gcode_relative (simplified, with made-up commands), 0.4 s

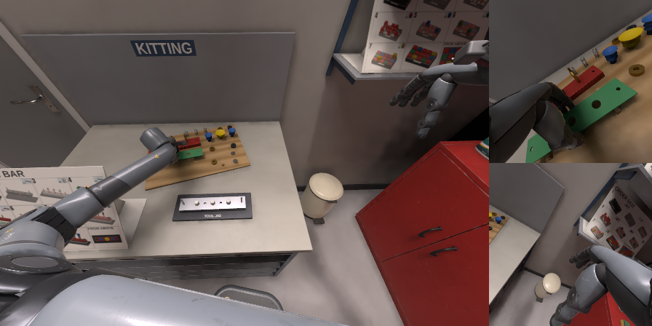R 522 -294 1266, 0 0 -100, 100 0 0, 96, tips 17 -13 122, 29 106 123, 6 107 125, -18 107 121. L 615 425 895, 0 0 -100, -89 -46 0, 47, tips 17 -14 124, 26 -78 125, 6 -78 124, -13 -41 62. Base. Head 10 50. Camera 127 14 1500, 63 11 -77, 17 -98 0

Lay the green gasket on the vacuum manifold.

T2 G91 G1 X-44.3 Y-58.9 Z25.6 A0.0 B0.3 C-2.9 S31.9
